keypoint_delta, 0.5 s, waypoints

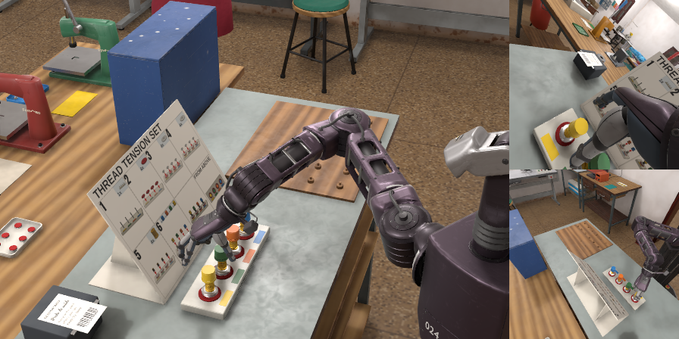R -114 1005 1140, 0 100 0, -100 0 -5, 81, tips 13 -11 103, 20 88 105, 5 90 105, -8 34 56, -18 32 51. Base. Camera 1127, -1 57 82, 100 2 0

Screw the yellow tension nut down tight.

R500499497500501502500501499t500501501i501502499m500500500r500500500l500500501 B500500500
